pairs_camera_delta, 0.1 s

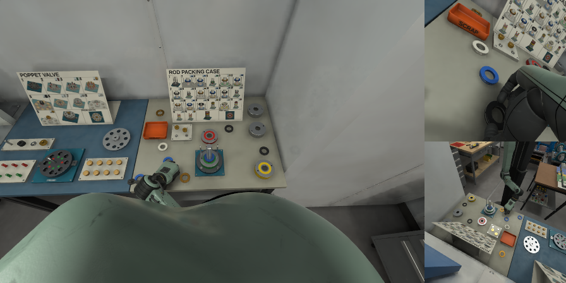R -214 182 919, 0 53 85, 31 -81 50, 27, tips 21 24 130, 22 88 131, 8 52 83, -13 48 74. Base. Head 34 58. Camera 880, 0 -53 -85

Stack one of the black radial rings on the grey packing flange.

position x=+0 y=-7 z=-11 grip=-15 thumb thumb_x=+1 thumb_y=+15 thumb_z=-6 index index_x=+2 index_y=-15 index_z=-6 middle middle_x=+0 middle_y=+0 middle_z=-3 ring ring_x=+0 ring_y=+1 ring_z=-2 | base forward=+0 left=+0 turn_left=+0.0 | head pan=-0.1 tilt=+0.0
